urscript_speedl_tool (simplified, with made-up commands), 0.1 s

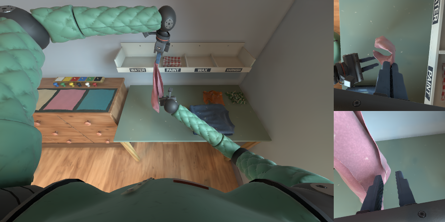R -13 612 603, -18 50 85, 98 1 21, 23. L -54 342 638, -24 97 10, 18 -5 98, 2. Base. Head 0 52. Camera 1621, 0 79 61, 100 0 0

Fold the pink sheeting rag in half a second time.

right: speedl(in_tool([0.002, 0.003, 0.057, 0.00, 0.00, 0.00]), a=5)
right: rq_move(202)
left: speedl(in_tool([0.000, 0.000, 0.000, 0.00, 0.00, 0.00]), a=5)
left: rq_move(255)
set_base([0.000, 0.000, 0.00])
set_head([0.00, 0.00])
